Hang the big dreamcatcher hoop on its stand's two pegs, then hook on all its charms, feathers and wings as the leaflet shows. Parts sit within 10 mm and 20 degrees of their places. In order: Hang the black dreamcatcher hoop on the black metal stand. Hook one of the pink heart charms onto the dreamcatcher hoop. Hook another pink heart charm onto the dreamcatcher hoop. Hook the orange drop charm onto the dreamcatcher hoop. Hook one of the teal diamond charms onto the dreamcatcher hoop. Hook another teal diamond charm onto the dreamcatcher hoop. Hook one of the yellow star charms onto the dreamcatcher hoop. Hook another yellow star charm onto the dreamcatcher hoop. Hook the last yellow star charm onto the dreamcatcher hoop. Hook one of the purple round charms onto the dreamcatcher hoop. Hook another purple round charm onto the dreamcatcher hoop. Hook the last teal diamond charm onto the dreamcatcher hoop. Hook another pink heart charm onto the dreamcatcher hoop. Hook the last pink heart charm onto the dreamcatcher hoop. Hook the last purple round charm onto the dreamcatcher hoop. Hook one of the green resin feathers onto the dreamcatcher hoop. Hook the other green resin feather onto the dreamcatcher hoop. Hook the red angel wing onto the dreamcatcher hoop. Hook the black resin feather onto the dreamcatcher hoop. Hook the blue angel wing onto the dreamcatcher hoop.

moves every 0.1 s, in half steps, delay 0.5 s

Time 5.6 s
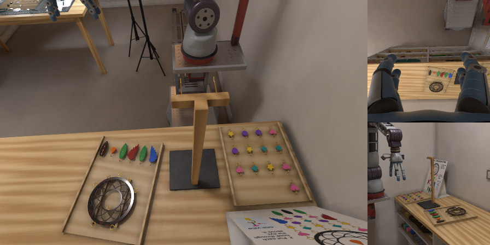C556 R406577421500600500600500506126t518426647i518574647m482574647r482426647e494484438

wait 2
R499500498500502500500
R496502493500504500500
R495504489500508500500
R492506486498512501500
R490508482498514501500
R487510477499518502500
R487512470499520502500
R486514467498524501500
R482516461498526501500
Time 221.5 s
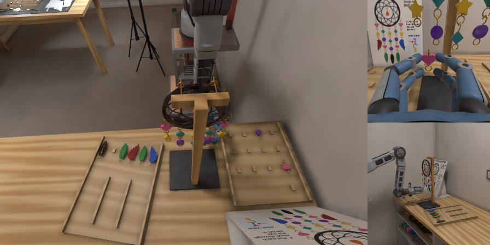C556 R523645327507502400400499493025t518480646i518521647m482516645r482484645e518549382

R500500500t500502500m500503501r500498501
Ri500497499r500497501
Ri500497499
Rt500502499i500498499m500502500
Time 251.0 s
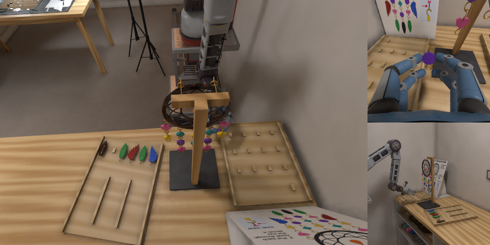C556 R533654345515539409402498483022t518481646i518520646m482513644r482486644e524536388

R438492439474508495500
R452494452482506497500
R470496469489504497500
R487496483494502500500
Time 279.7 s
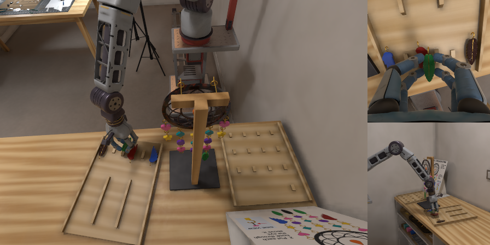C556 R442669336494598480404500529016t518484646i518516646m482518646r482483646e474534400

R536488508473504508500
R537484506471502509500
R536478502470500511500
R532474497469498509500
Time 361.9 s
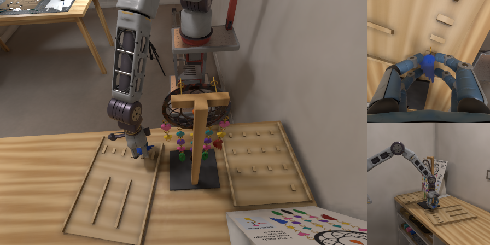C556 R459665330497600494474505596021t519483646i518520646m482519646r482479646e484533396

R513496509487470512500
R513498509485470513500r500509497
R513496509486472515500
R512494511486472515500
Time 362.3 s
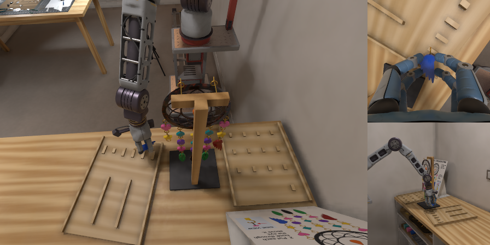C556 R461663332493598483453512587020t519483646i518519646m482519646r482479646e487527399

R514494511486472515500
R509494510486474517500r500508498
R509492508486474517500
R509490510485474519500
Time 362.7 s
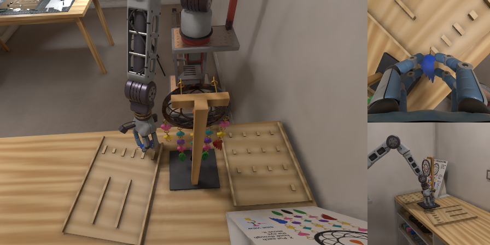C556 R464662333489595471434515574020t519483646i518519646m482519646r482479646e489523402

R512488511485476519500
R510486512483478520500r500509497
R509484510483478520500
R507480508479480521500
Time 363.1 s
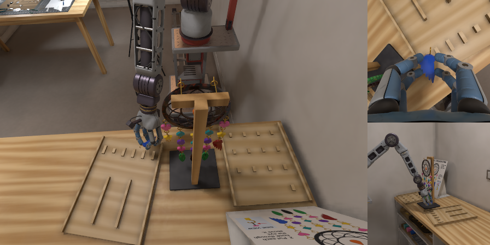C556 R466660335485590459419513558020t519483646i518519646m482519646r482479646e490520403

R506478505477484521500
R506476500477484519500m500493498
R510474497477480515500
R516476497479476513500
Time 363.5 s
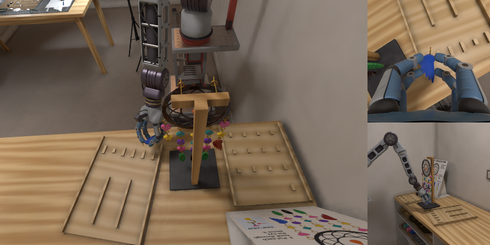C556 R468657337481582447409507542020t519483646i518519646m482519646r482479646e491518405

R520478498480474510500
R525478494481472508500
R527476492483470507500
R526474488481470508500
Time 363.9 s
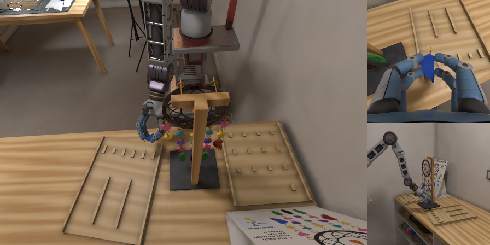C556 R469652337478570432404499529020t519483646i518519646m482519646r482479646e491517405

R523470487479472508500
R519468488479474508500
R516466489478474509500
R515468494478474509500
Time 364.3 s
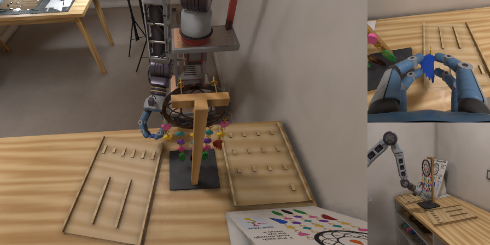C556 R474647336488559420401495511020t519483646i518519646m482519646r482479646e489518406

R519470494480472510500
R526478488482472510500
R527486477485474506500
R523490472489480505500
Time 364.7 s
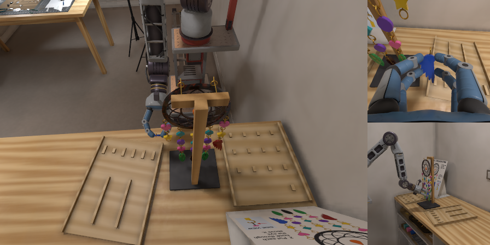C556 R479640333501547411401489493020t519483646i518519646m482519646r482479646e485518407

R515488473493488504500
R507494481
R503500489498498501500
hold
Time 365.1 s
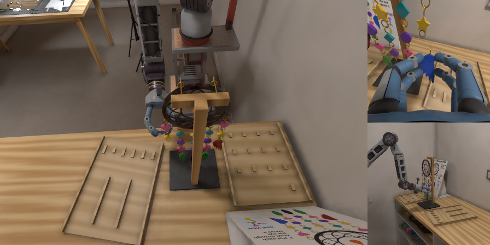C556 R484634331516535408405480476020t519483646i518519646m482519646r482479646e482520406

hold
hold
hold
R501500498
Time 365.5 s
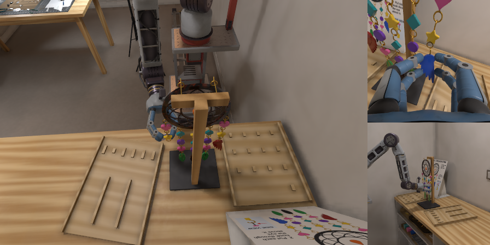C556 R487633326522531408407477470020t519483646i518519646m482519646r482479646e483521405

R503500495
R504500493
R504500493
hold
hold
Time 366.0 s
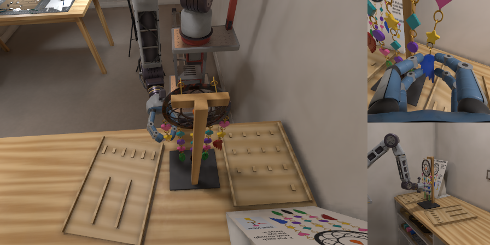C556 R487633326522531407408476470020t519483646i518519646m482519646r482479646e483522405

hold
hold
R499500498
R501500496
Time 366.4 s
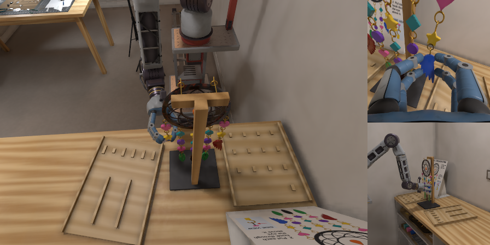C556 R488633324522531407408476470020t519483646i518519646m482519646r482479646e483522405

R502502491
R503504489
R503504489
R503504491
R502504491
R501504496
hold
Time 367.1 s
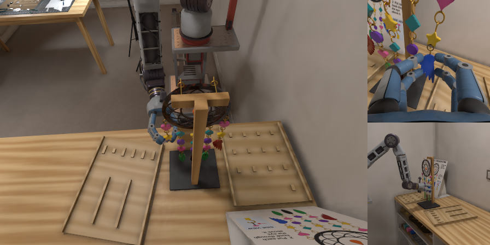C556 R488633323522531407408476470020t519483646i518519646m482519646r482479646e484523404

R502504501497502497500
R502508501492506494500
R502510501489506493500
R502508499489506493500
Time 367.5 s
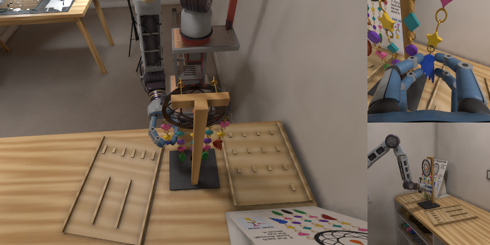C556 R488634321522531407408476470020t519483646i518519646m482519646r482479646e484524403

R500506500493504496500
R500502500
hold
hold
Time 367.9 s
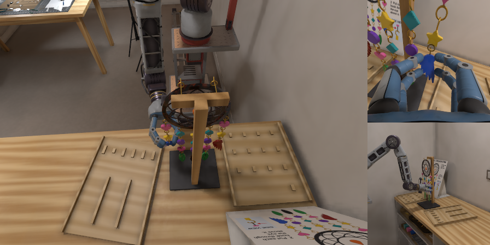C556 R489635321521527406406478473020t519483646i518519646m482519646r482479646e484527401

R498500501499502498500
R497500503499506496500
R497500503497506497500
R497500503498506499500
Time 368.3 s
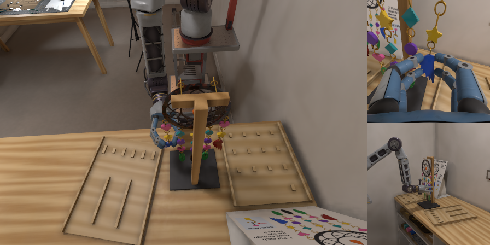C556 R489635321519522404405479476020t519483646i518519646m482519646r482479646e484529399

hold
hold
hold
Rm501493498
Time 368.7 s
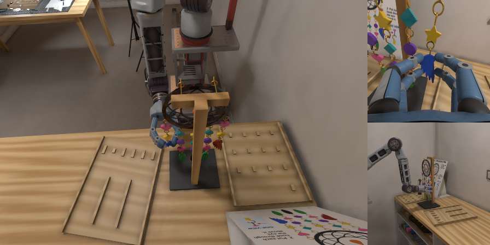C556 R488635322517521404404481479020t519483646i518519646m482519646r482479646e484529399

Rt500502499i500496499m500495499r500507498
Rt500501500i500499500m500498500r500502500
Rt500499500i500501500m500501500r500499500
hold
Rt500499500i500501500r500499500
Rt500499500i500501500m500501500r500499500
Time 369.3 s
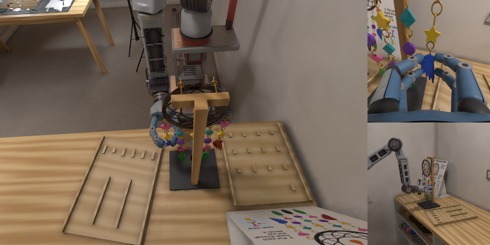C556 R488635322515521403404481481020t519483646i518519646m482519646r482479646e484529398

Rt500496500i500503500m500503500r500497500
Rt500495500i500504500m500504500r500495500
Rt500495500r500497500
hold
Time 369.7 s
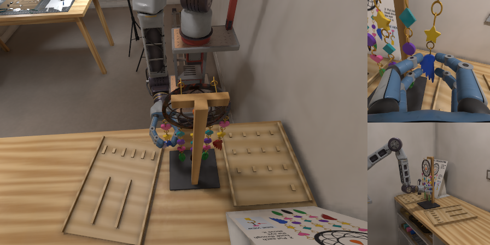C556 R488635322515521403404481481023t519482646i518521646m482521646r482478646e484529398

Rt500498500r500501500
R501500504
R500498508
R498498515
